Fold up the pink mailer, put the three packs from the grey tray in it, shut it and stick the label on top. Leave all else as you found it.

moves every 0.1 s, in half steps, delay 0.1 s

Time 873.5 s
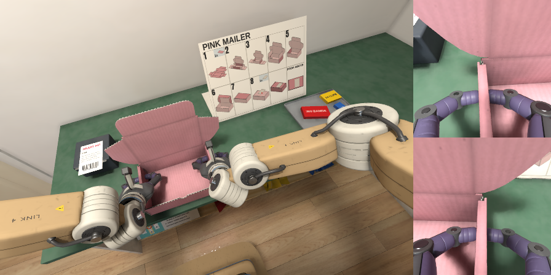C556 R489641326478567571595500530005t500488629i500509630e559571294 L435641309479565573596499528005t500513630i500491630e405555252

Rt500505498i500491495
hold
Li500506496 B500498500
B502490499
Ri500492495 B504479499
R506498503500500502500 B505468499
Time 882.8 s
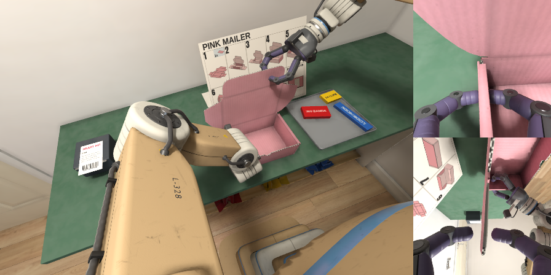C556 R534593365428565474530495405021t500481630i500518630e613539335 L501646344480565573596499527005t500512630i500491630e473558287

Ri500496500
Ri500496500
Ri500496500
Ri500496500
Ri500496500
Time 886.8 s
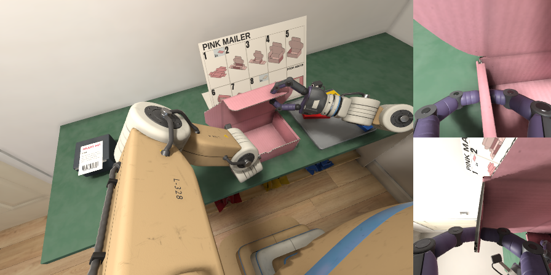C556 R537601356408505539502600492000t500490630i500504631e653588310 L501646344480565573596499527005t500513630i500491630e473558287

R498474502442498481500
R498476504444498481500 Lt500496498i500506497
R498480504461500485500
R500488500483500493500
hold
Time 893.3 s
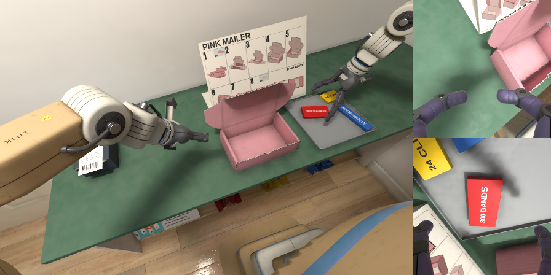C556 R595636377468595501497500400126t500424645i500580644e645551333 L478615326531585542595474483036t500527630i500474630e429537252

Ri500488501
Ri500488500
Rt500503500i500489500
Rt500509500i500489500
Rt500510500i500490500
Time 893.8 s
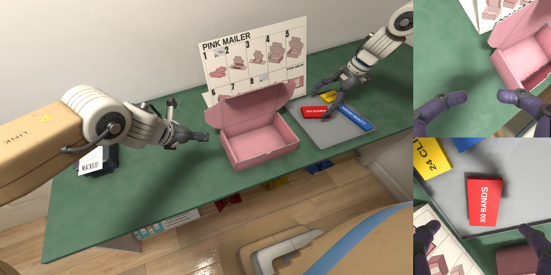C556 R595636377468595501497500400108t500433647i500557647e645551333 L478615326531585542595474483036t500527630i500474630e429537252

Rt500509499i500496500
Rt500508499i500496500
Rt500507500
Rt500501501i500496500
Rt500507501i500481499
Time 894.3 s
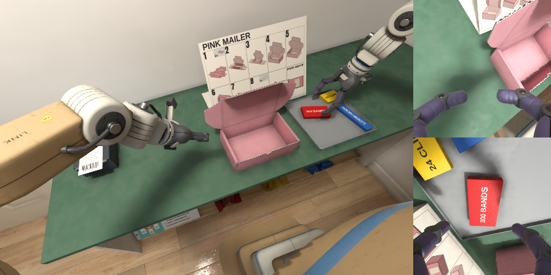C556 R595636377468595501497500400087t500447646i500550647e645551333 L478615326531585542595474483036t500527630i500474630e429537252

Rt500502500i500499500
Ri500501500
Rt500500499i500509500
hold
R502496496
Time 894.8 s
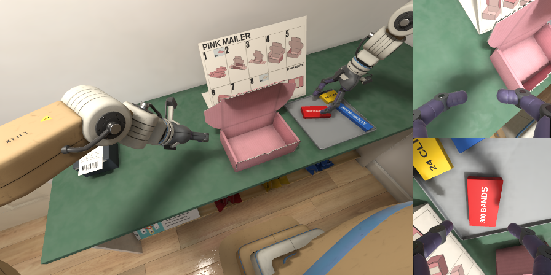C556 R595636377468595501497500400079t500450646i500546647e645551333 L478615326531585542595474483036t500527630i500474630e429537252

hold
hold
R502526496
R502554498
R502554498
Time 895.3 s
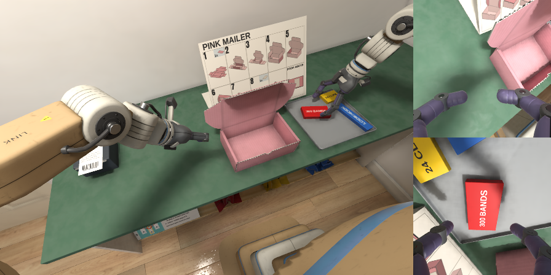C556 R595640377468595501497500400081t500451646i500548647e644552333 L478615326531585542595474483036t500527630i500474630e429537252

R502544498
R502524496
R500504498
hold
hold
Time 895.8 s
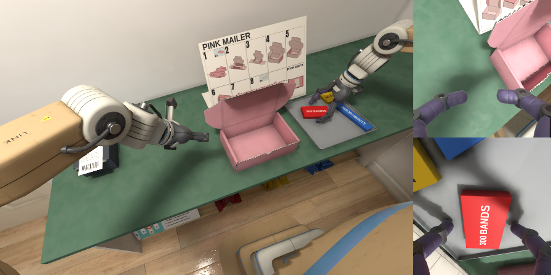C556 R595648378468595501497500400082t500451646i500549646e640557332 L478615326531585542595474483036t500527630i500474630e429537252

Rt500507500i500494500
Rt500513500i500488500
Ri500488500
Rt500511500i500488500
Rt500511500i500488500
Rt500510500i500488500
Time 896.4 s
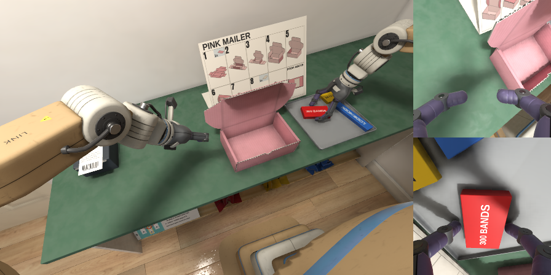C556 R595648378468595501497500400057t500465646i500538646e640557333 L478615326531585542595474483036t500527630i500474630e429537252

Rt500501500i500494500
Rt500505499i500492499
Rt500511497i500483496
R502492496t500517495i500476494
R502458496
R502420496t500517496i500476494
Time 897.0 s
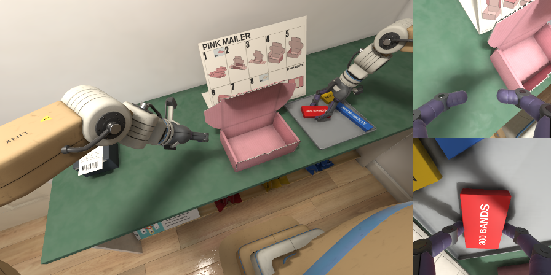C556 R595644378468595501497500400049t500469646i500534646e642556333 L478615326531585542595474483036t500527630i500474630e429537252

R499402490500498500500
R490400477500494502500
R467416445502484502500
R444438414502476500500
R427464402504474500500
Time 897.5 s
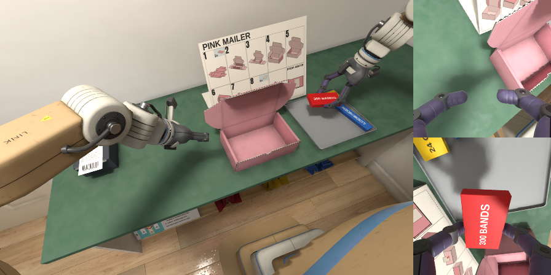C556 R590623369468595501505503400049t500469646i500534646e650547333 L478615326531585542595474483036t500527630i500474630e429537252

R416482407504474502500
R401492418502476502500
R390500437502480502500
R386506454500484500500
R387510466500488500500
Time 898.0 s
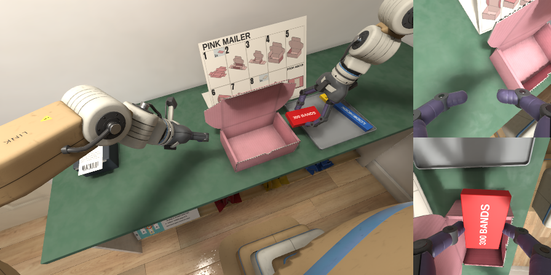C556 R563621349468595497526506404049t500469646i500534646e639548335 L478615326531585542595474483036t500527630i500474630e429537252

R395522475502492502500
R412536484502494502500
R445556495502496502500
R478572504
R497574508
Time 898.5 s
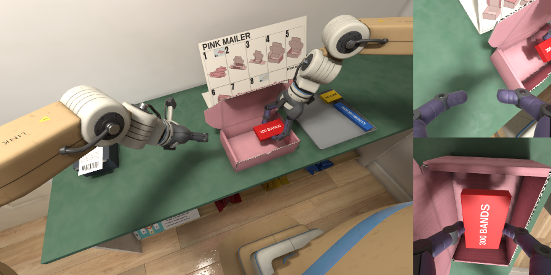C556 R540632345468595495533506406049t500469646i500534646e613552333 L478615326531585542595474483036t500527630i500474630e429537252

R503566508
R504554504
R504540500
R506520499
R504504500
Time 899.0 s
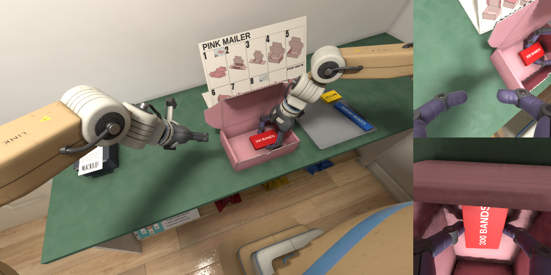C556 R539647346468595496532507406049t500469646i500534646e609561329 L478615326531585542595474483036t500527630i500474630e429537252

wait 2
Rt500508498i500487498
Rt500499500i500499500
Rt500498500i500502500
R504500498t500496500i500504500
Rt500493500i500506500
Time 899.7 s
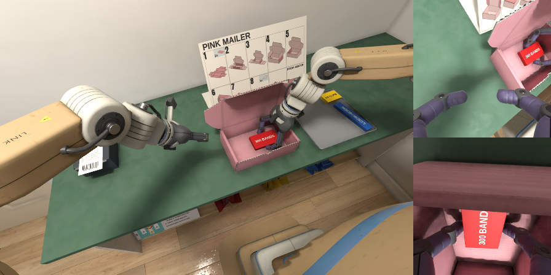C556 R539647346467594496532507406053t500466646i500535646e609561329 L478615326531585542595474483036t500527630i500474630e429537252

Rt500493500i500507501
Ri500508501
Rt500499500i500509501
Ri500510501
Rt500501500i500510501
hold
Ri500509501
Ri500509501
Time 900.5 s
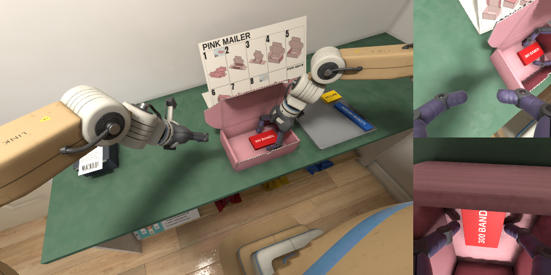C556 R539647346467594496532507406063t500460646i500540646e609561329 L478615326531585542595474483036t500527630i500474630e429537252

R503478494i500509501
R505438492i500509501
R509404491i500497500
R517394488500502500500i500492499e528444522
R544406496498514500500e552450522
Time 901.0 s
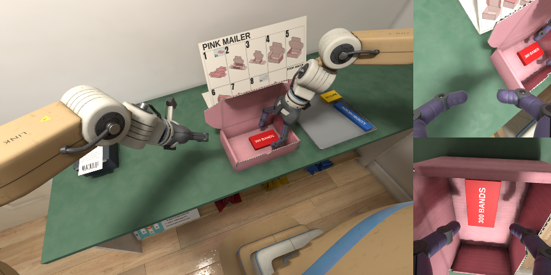C556 R540633345467594497532508406069t500461646i500546647e613556332 L478615326531585542595474483036t500527630i500474630e429537252

R587436510498530500500
R618462522498540502500i500498500
R631480529496544502500
R636492540496552502500
R631500553496560502500
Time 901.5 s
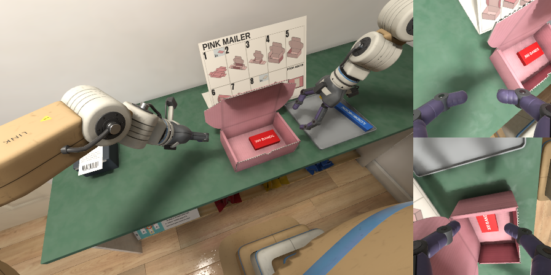C556 R567620350466594507499507400062t500461646i500540646e639550334 L478615326531585542595474483036t500527630i500474630e429537252

R622504570496568504500
R616510584496574504500
R606516593498576504500
R601518596498578502500
R601514598498580502500
